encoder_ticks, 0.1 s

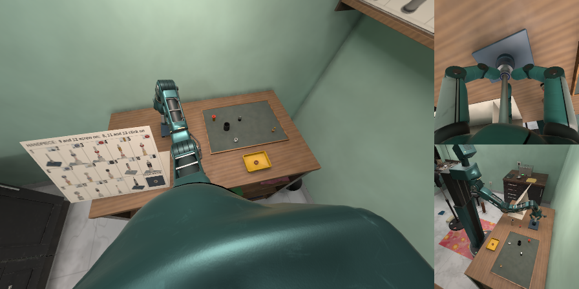R joints 1 47 69 20 -81 151, 669 22 896, 0 0 -100, -86 -51 0, 23, tips 0 -21 136, 16 9 136, -18 10 136. Torso joints 614. Base. Camera 98 -25 1493, 48 -19 -86, -36 -93 0
2065,2585,2838,2276,1122,3770,23,0,-21,136,16,9,136,-18,10,136,614,0,0,2048

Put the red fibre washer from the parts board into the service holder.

2064,2585,2838,2276,1122,3770,35,0,-26,136,22,13,136,-23,13,136,614,0,0,2048
